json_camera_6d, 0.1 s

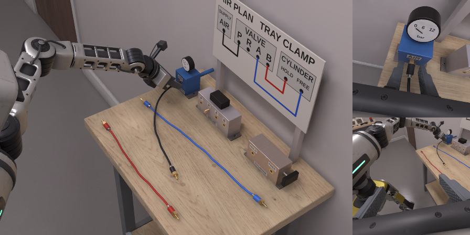R -138 231 832, -27 -28 92, 95 -26 20, 110. L -5 -115 1587, 58 25 78, 55 58 -60, 30. Base. Camera 1079, 0 -72 -70
{"right": {"position": [-0.138, 0.231, 0.832], "rotation": [-0.184, -0.926, -0.331, 0.946, -0.258, 0.197], "gripper": 0.110}, "left": {"position": [-0.005, -0.115, 1.587], "rotation": [0.602, -0.774, -0.197, 0.553, 0.582, -0.596], "gripper": 0.030}, "base": [0.000, 0.000, 0.000]}

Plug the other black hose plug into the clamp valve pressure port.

{"right": {"position": [-0.138, 0.231, 0.832], "rotation": [-0.184, -0.926, -0.331, 0.946, -0.258, 0.196], "gripper": 0.110}, "left": {"position": [-0.009, -0.121, 1.578], "rotation": [0.603, -0.772, -0.199, 0.550, 0.584, -0.598], "gripper": 0.030}, "base": [0.000, 0.000, 0.000]}
